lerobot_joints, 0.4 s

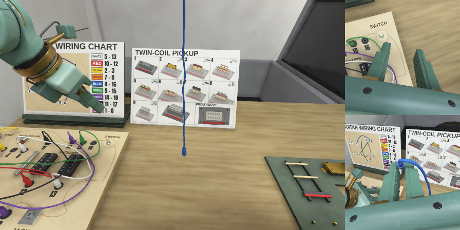R joints 159 28 -91 98 -121 93 -143, 511 -67 496, 88 16 -44, 18 -98 0, 10. L joints 117 37 -83 99 121 -91 47, 572 97 213, 36 -34 -87, -69 -72 0, 35. Torso joints 245. Base. Head -12 34. Camera 193 -18 417, 81 -17 -56, -21 -98 0
{"right_j1.pos": 158.8, "right_j2.pos": 27.6, "right_j3.pos": -91.1, "right_j4.pos": 97.6, "right_j5.pos": -121.2, "right_j6.pos": 93.2, "right_j7.pos": -142.6, "right_grip.pos": 9, "left_j1.pos": 117.3, "left_j2.pos": 37.0, "left_j3.pos": -82.8, "left_j4.pos": 98.6, "left_j5.pos": 121.4, "left_j6.pos": -90.8, "left_j7.pos": 47.4, "left_grip.pos": 32, "t1.pos": 244.6, "forward.pos": 0.0, "left.pos": 0.0, "turn_left.pos": 0.0, "pan.pos": -12.0, "tilt.pos": 34.0}

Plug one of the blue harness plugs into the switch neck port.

{"right_j1.pos": 158.8, "right_j2.pos": 27.6, "right_j3.pos": -91.1, "right_j4.pos": 97.6, "right_j5.pos": -121.2, "right_j6.pos": 93.2, "right_j7.pos": -142.7, "right_grip.pos": 0, "left_j1.pos": 117.3, "left_j2.pos": 37.0, "left_j3.pos": -82.8, "left_j4.pos": 98.6, "left_j5.pos": 121.4, "left_j6.pos": -90.8, "left_j7.pos": 47.4, "left_grip.pos": 32, "t1.pos": 244.6, "forward.pos": 0.0, "left.pos": -0.1, "turn_left.pos": 0.0, "pan.pos": -12.0, "tilt.pos": 34.0}
